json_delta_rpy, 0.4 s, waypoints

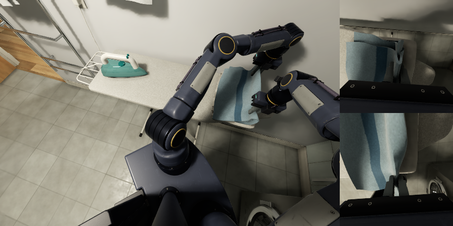R 476 136 1010, -6 8 -99, 70 -71 -11, 9. L 653 310 1004, -4 4 -100, 70 -71 -5, 10. Camera 3 57 1584, 20 39 -90, 89 -46 0

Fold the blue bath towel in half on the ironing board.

{"right": {"position": {"x": 0.2, "y": -0.6, "z": -0.6}, "rotation": {"roll": -0.4, "pitch": -0.2, "yaw": -0.3}, "grip": 0.45}, "left": {"position": {"x": 1.0, "y": -0.4, "z": -0.7}, "rotation": {"roll": -0.1, "pitch": 0.1, "yaw": -0.2}, "grip": 0.46}}
